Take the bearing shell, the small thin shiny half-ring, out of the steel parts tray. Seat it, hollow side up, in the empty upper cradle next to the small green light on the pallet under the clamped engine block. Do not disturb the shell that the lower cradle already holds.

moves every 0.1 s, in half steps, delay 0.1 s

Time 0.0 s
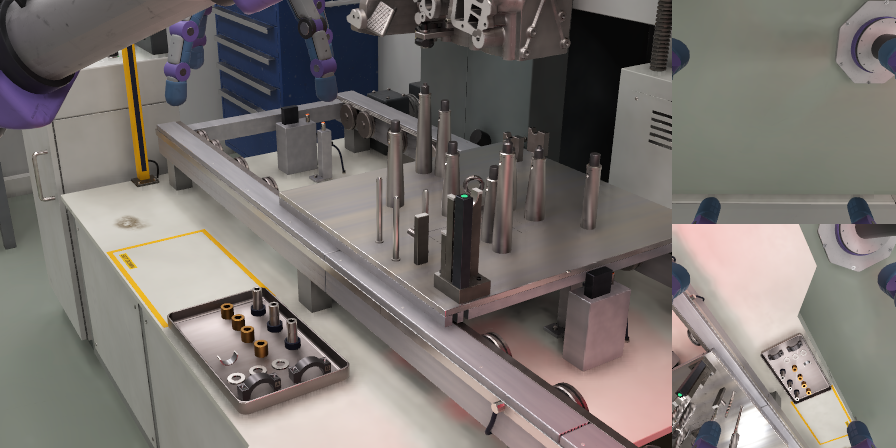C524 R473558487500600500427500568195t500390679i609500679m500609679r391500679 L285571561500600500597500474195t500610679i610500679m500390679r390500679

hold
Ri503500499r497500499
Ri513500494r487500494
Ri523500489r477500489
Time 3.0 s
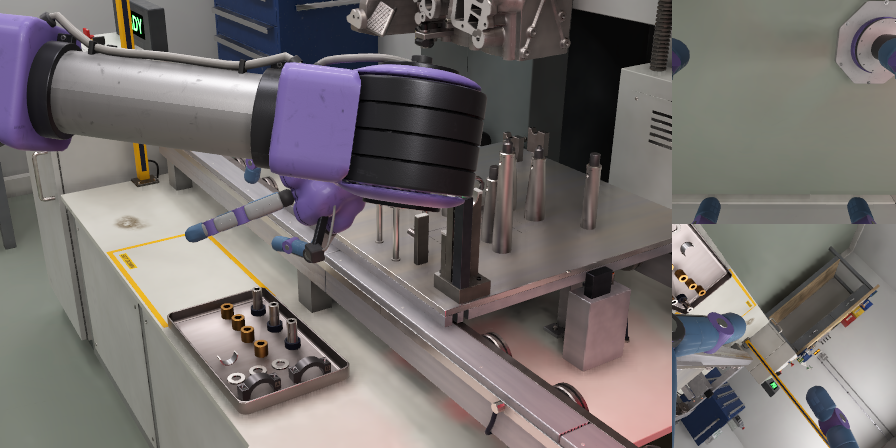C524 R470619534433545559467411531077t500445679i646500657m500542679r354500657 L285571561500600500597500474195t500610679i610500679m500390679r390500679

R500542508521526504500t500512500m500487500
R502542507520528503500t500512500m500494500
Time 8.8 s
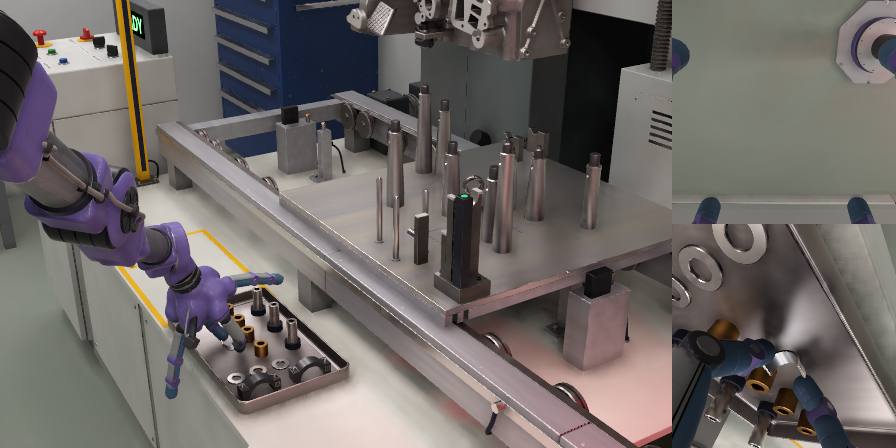C524 R441715601531588536430496571028t500477679i646500657m500524679r354500657 L285571561500600500597500474195t500610679i610500679m500390679r390500679

Rt500506500m500494500
Rt500506500m500494500
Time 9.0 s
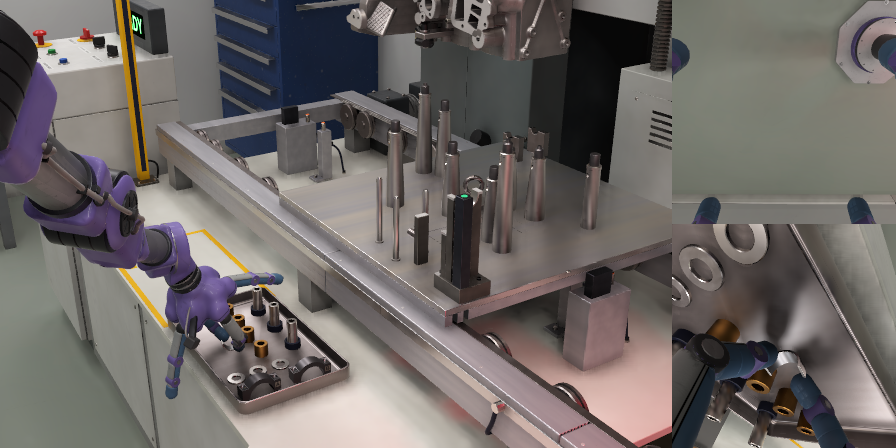C524 R441715601531588536430496571022t500480679i646500657m500521679r354500657 L285571561500600500597500474195t500610679i610500679m500390679r390500679

Rt500506500m500494500
Rt500506500m500494500
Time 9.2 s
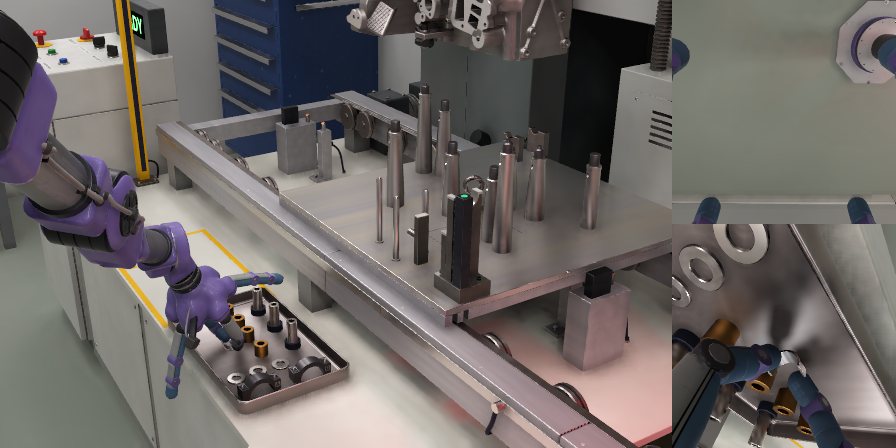C524 R441715601531588536430496571015t500484679i646500657m500518679r354500657 L285571561500600500597500474195t500610679i610500679m500390679r390500679

Rt500506499m500494499
Rt500506499m500493499
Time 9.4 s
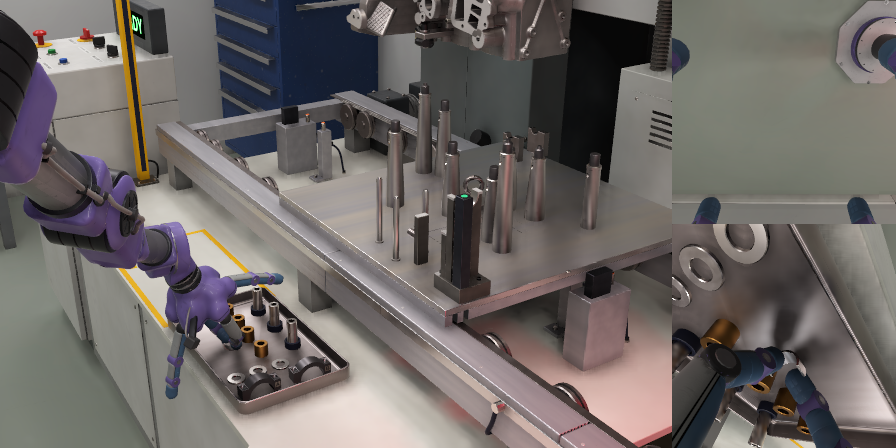C524 R441715601531588536430496571007t500488679i646500657m500515680r354500657 L285571561500600500597500474195t500610679i610500679m500390679r390500679

Rt500505500m500494500
Rt500504500m500495500
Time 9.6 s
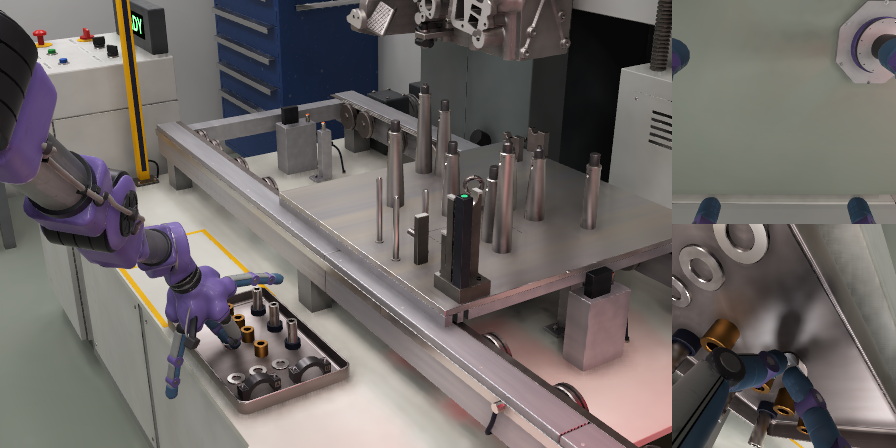C524 R441715601531588536430496571000t500491679i646500657m500511679r354500657 L285571561500600500597500474195t500610679i610500679m500390679r390500679

Rt500502499i500500501m500496498r500500501
Rt500505497i496500503m500493496r504500503
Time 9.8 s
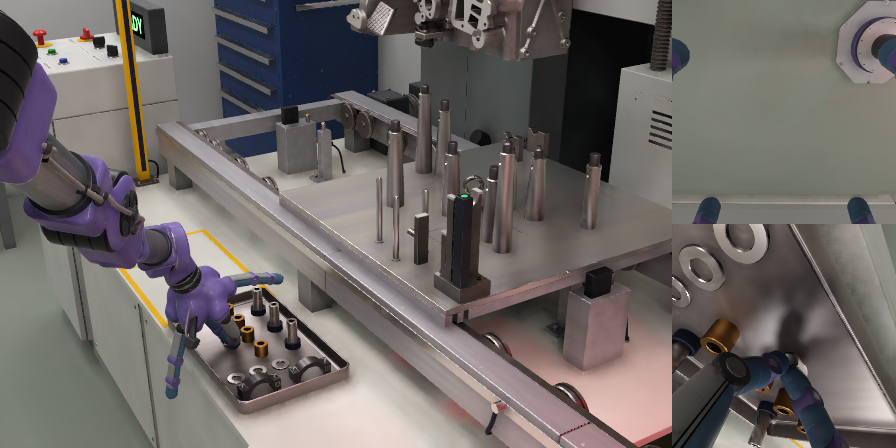C524 R441715601531588536430496571000t500492680i646500657m500509680r354500657 L285571561500600500597500474195t500610679i610500679m500390679r390500679

Ri494500505r506500505
R500502494t500504498i492500506r508500506
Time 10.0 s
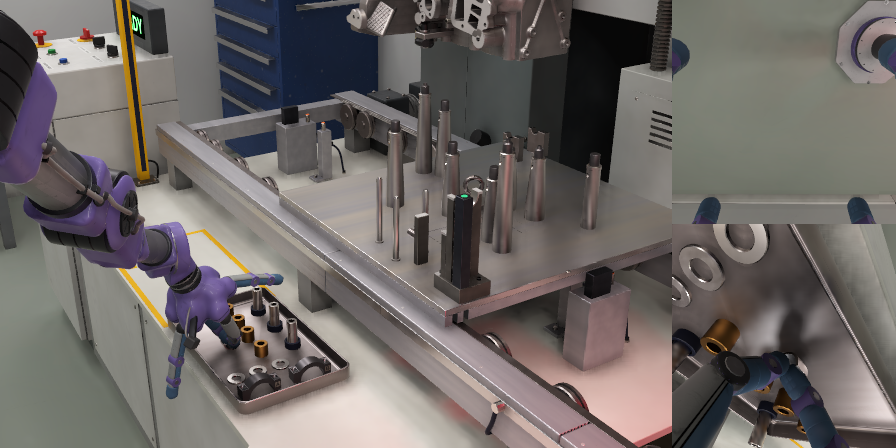C524 R441715601531588536430496571000t500493679i643500659m500509679r357500659 L285571561500600500597500474195t500610679i610500679m500390679r390500679

R500500486497502500500i495500504r505500504
R498500479494502500500i495500504r505500504
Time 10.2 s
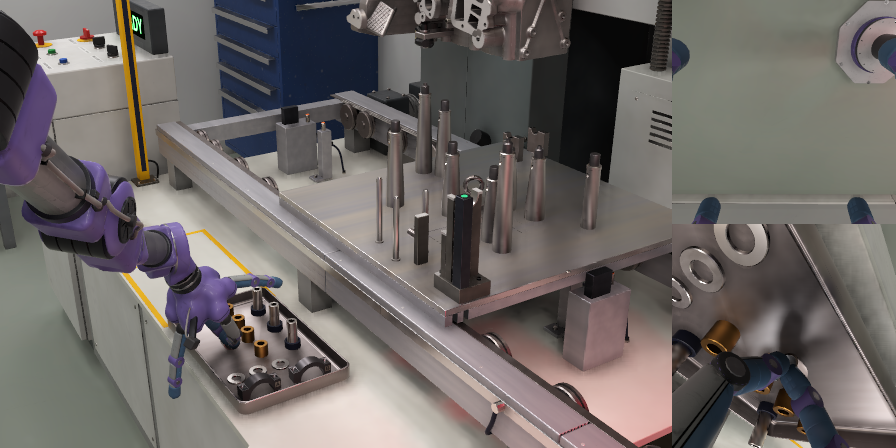C524 R441715600531588535430496572000t500493679i639500663m500509679r361500663 L285571561500600500597500474195t500610679i610500679m500390679r390500679

R498502476494502500500t500504498i495500504r505500504
R500502475496502499500i495500504r505500504
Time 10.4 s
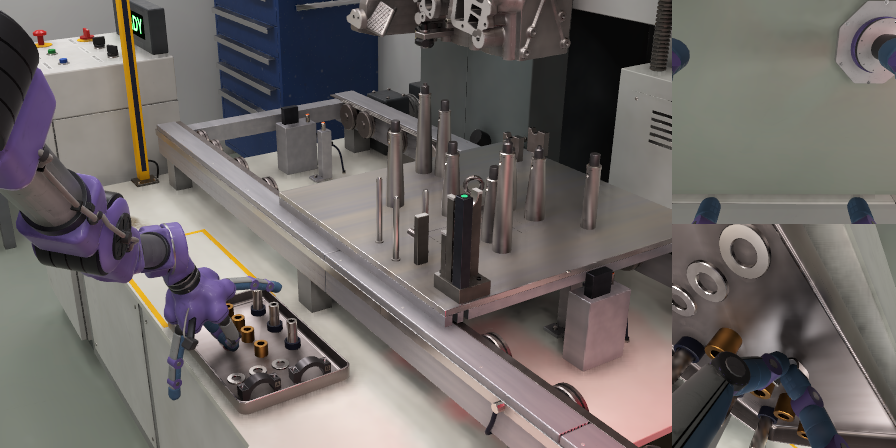C524 R441715598531589533431497572000t500493679i637500665m500509679r363500665 L285571561500600500597500474195t500610679i610500679m500390679r390500679

R500500477496502499500i496500503r504500503
R498502484
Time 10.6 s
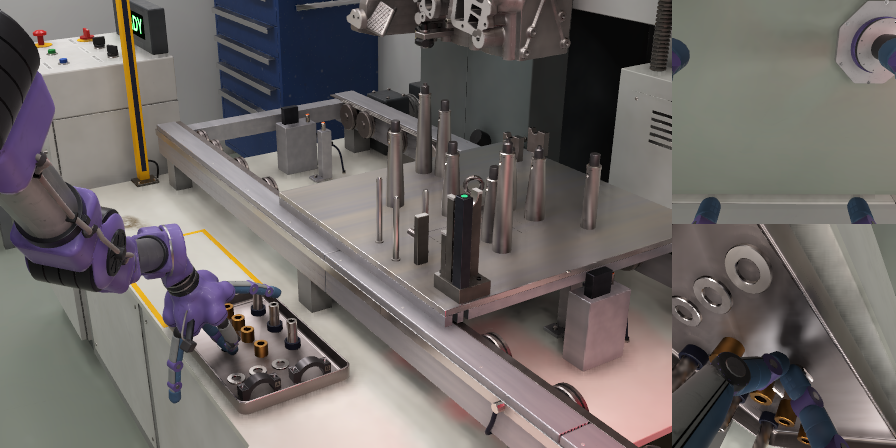C524 R441715595532589532431499573000t500493679i634500667m500509679r366500667 L285571561500600500597500474195t500610679i610500679m500390679r390500679

R500500492497502500500
R500500494t500503498
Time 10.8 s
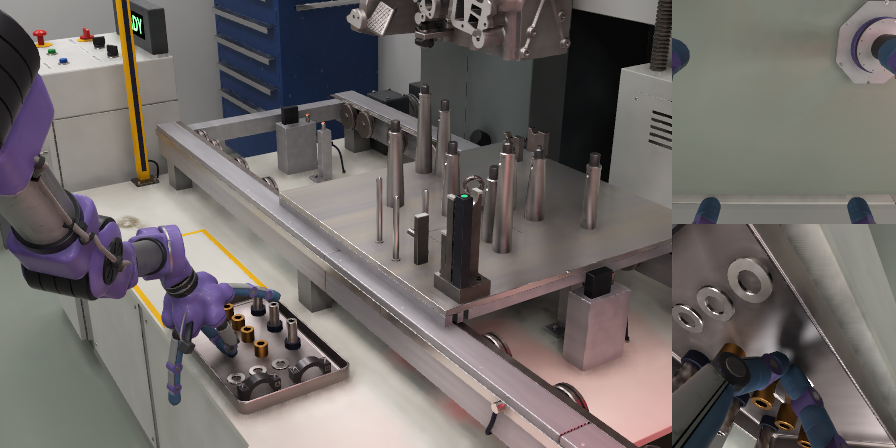C524 R441715593532590531432499573000t500493679i632500668m500509679r368500668 L285571561500600500597500474195t500610679i610500679m500390679r390500679

hold
Rm500495497
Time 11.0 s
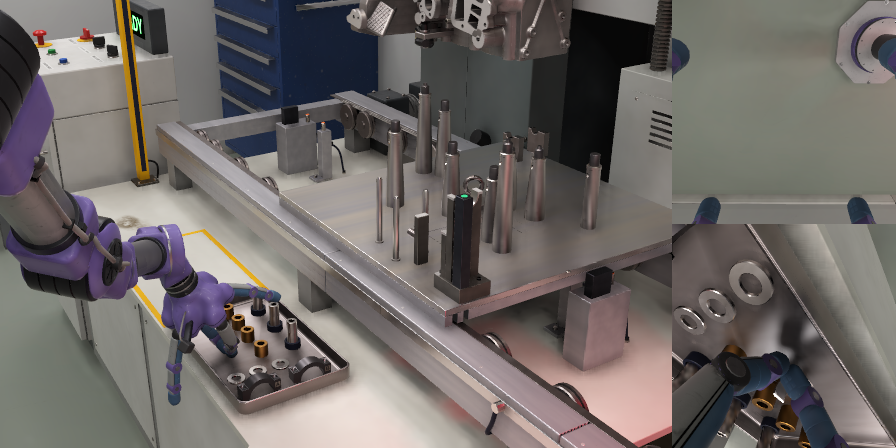C524 R441715593532590530432500573000t500493679i632500668m500509679r368500668 L285571561500600500597500474195t500610679i610500679m500390679r390500679

hold
Rt500503498
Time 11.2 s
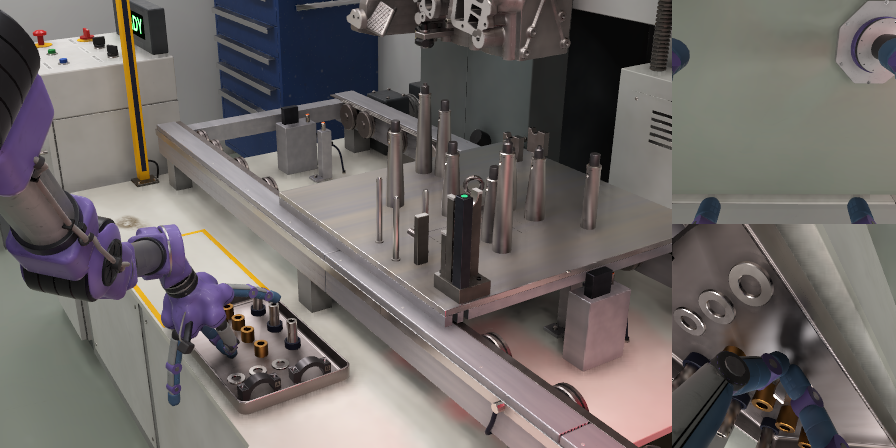C524 R441715593532590530432500573000t500493679i632500668m500509679r368500668 L285571561500600500597500474195t500610679i610500679m500390679r390500679

R500498500t500497499i503500498m500501498r497500498
R500496500t500486501i509500493m500511500r491500493
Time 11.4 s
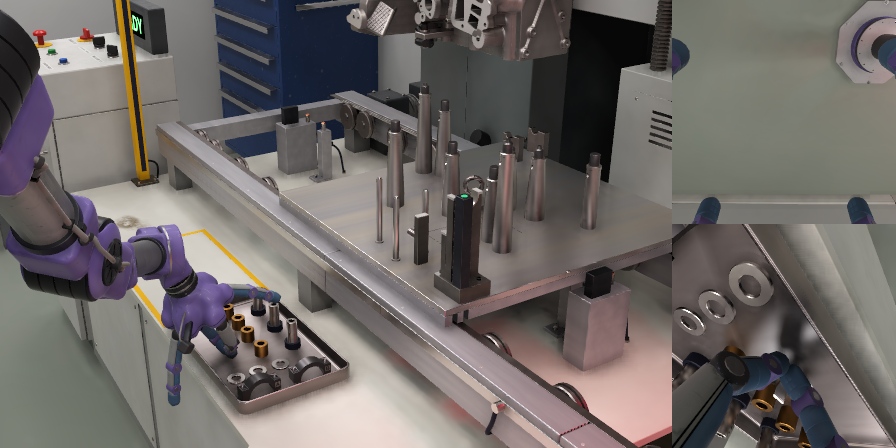C524 R441715593532590530432500573000t500493679i632500668m500509679r368500668 L285571561500600500597500474195t500610679i610500679m500390679r390500679

Rt500482501i513500490m500518500r487500490
Rt500484500
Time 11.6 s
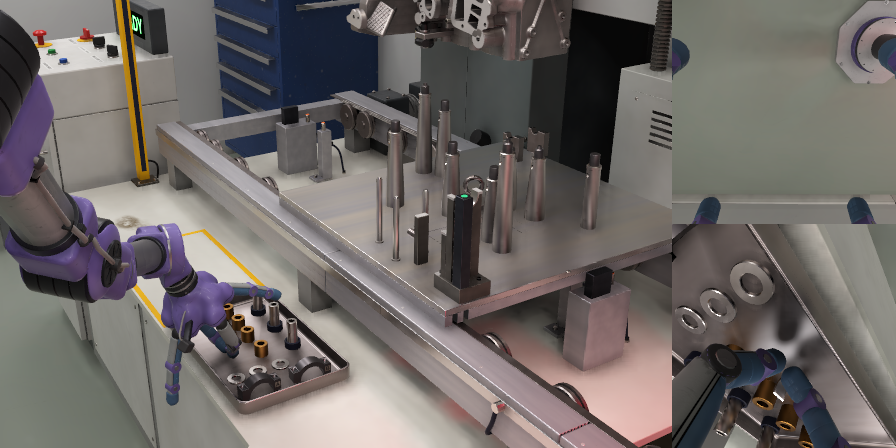C524 R441715593532590530432500573009t500485679i637500664m500513678r363500664 L285571561500600500597500474195t500610679i610500679m500390679r390500679

Rt500492500i506500495r494500495
hold
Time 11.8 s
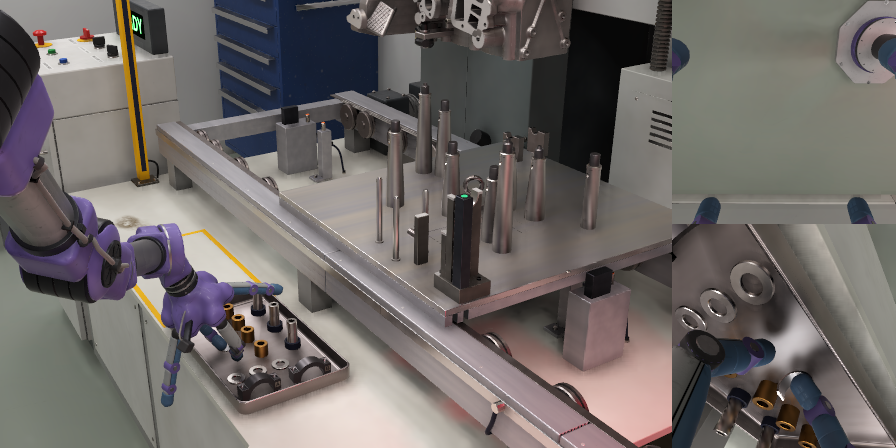C524 R441715593532590530432500573030t500474679i645500659m500524678r355500659 L285571561500600500597500474195t500610679i610500679m500390679r390500679

hold
Rt500501500m500500501
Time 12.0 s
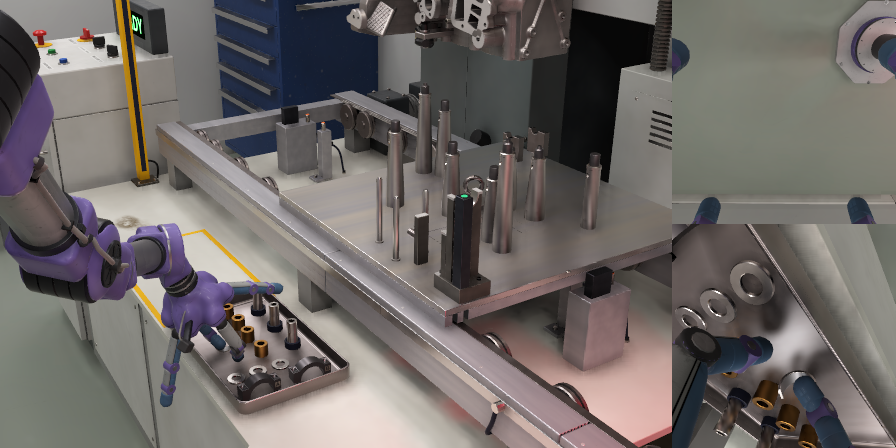C524 R441715593532590530432500573034t500473679i646500658m500526679r354500658 L285571561500600500597500474195t500610679i610500679m500390679r390500679

hold
R501500501m500499500
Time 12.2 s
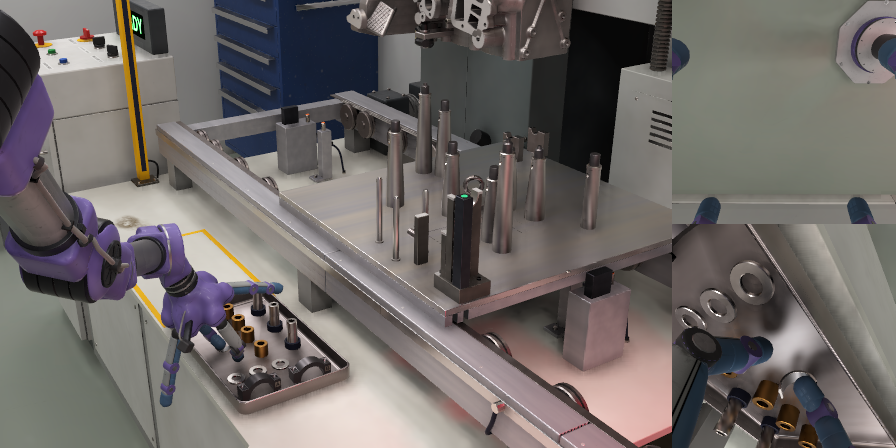C524 R441715593532590530432500573034t500473679i646500658m500527679r354500658 L285571561500600500597500474195t500610679i610500679m500390679r390500679

R507500507
R513502513
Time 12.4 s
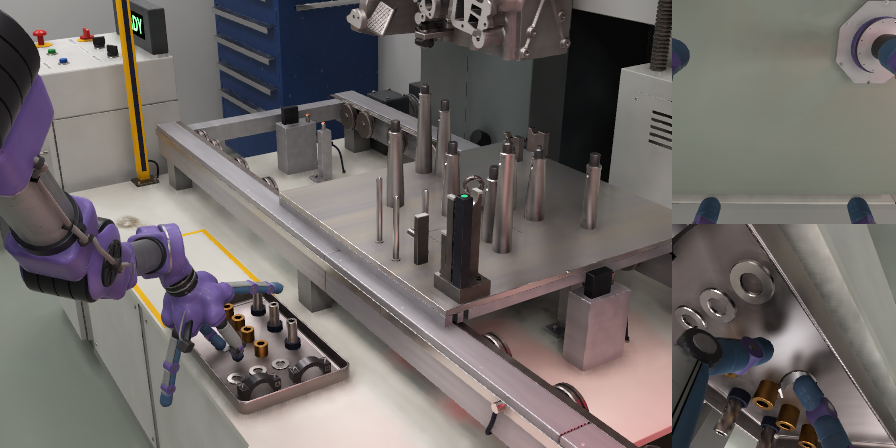C524 R441715593532590530432500573033t500474679i646500658m500526679r354500658 L285571561500600500597500474195t500610679i610500679m500390679r390500679

R516502515
R516502513
